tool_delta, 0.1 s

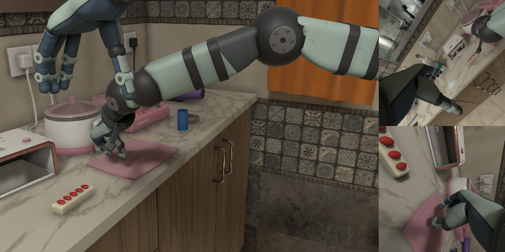R -166 326 734, 23 90 38, -87 2 49, 15, tips 13 20 104, 13 58 105, 5 36 63, -8 34 56. L -111 93 400, 0 100 0, 90 0 -43, 81, tips 13 10 103, 18 -89 104, 3 -89 105, -11 -90 102. Camera 370, 0 33 94, 100 0 0

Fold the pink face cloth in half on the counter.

R503501498500500500500t500500500i500500500m500500500r500500500 L500500500
